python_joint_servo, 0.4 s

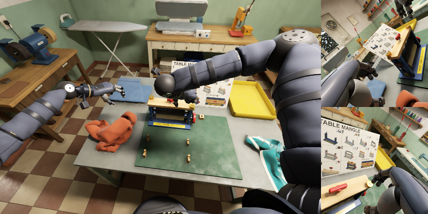R joints 104 28 -117 111 -112 103 -27, 519 -193 270, 15 -8 -99, 35 -93 13, 54, tips 15 13 124, 24 81 125, 6 81 125, -10 40 66, -22 39 59. L joints 58 41 -62 79 105 -43 -48, 636 124 227, 18 -32 -93, -42 83 -37, 49, tips 15 -15 125, 24 -79 126, 6 -79 125, -10 -40 66, -21 -39 59. Torso joints 802. Base. Camera 127 -14 710, 64 -12 -76, -18 -98 0
right.servo_j([1.814, 0.487, -2.035, 1.931, -1.961, 1.798, -0.479])
right.gripper.move(0.054)
right.move_thumb(0.015, 0.013, 0.124)
right.move_index(0.024, 0.081, 0.125)
right.move_middle(0.006, 0.081, 0.125)
right.move_ring(-0.010, 0.040, 0.066)
right.move_little(-0.022, 0.039, 0.059)
left.servo_j([1.012, 0.717, -1.077, 1.380, 1.830, -0.753, -0.842])
left.gripper.move(0.049)
left.move_thumb(0.015, -0.015, 0.125)
left.move_index(0.024, -0.079, 0.126)
left.move_middle(0.006, -0.079, 0.125)
left.move_ring(-0.010, -0.040, 0.066)
left.move_little(-0.021, -0.039, 0.059)
torso.move(0.802)
base.move(0.000, 0.000, 0.000)

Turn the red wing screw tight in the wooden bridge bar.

right.servo_j([1.941, 0.487, -2.198, 2.234, -1.892, 1.862, -0.104])
right.gripper.move(0.060)
right.move_thumb(0.015, 0.009, 0.124)
right.move_index(0.024, 0.084, 0.125)
right.move_middle(0.006, 0.085, 0.125)
right.move_little(-0.021, 0.039, 0.059)
left.servo_j([1.015, 0.717, -1.077, 1.381, 1.828, -0.754, -0.838])
left.gripper.move(0.050)
left.move_middle(0.006, -0.080, 0.125)
left.move_ring(-0.010, -0.040, 0.065)
left.move_little(-0.022, -0.039, 0.059)
torso.move(0.800)
